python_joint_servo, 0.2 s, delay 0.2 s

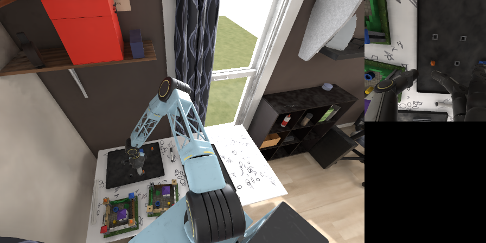R joints 27 79 36 102 94 -36 -89, 650 28 119, -2 -1 -100, 92 -40 -1, 30, tips 0 -29 176, 30 119 162, 0 25 178, -30 119 162. Torso joints 782. Base. Camera 3 154 1224, 55 -43 -72, -62 -79 0
arm.servo_j([0.464, 1.379, 0.624, 1.775, 1.635, -0.626, -1.555])
arm.gripper.move(0.030)
arm.move_thumb(0.000, -0.029, 0.176)
arm.move_index(0.030, 0.119, 0.162)
arm.move_middle(0.000, 0.025, 0.178)
arm.move_ring(-0.030, 0.119, 0.162)
torso.move(0.782)
base.move(0.000, 0.000, 0.000)

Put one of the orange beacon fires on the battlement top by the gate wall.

arm.servo_j([0.457, 1.455, 0.607, 1.662, 1.638, -0.612, -1.621])
arm.gripper.move(0.029)
arm.move_thumb(0.000, -0.028, 0.176)
arm.move_index(0.030, 0.124, 0.157)
arm.move_middle(0.000, 0.024, 0.178)
arm.move_ring(-0.030, 0.124, 0.157)
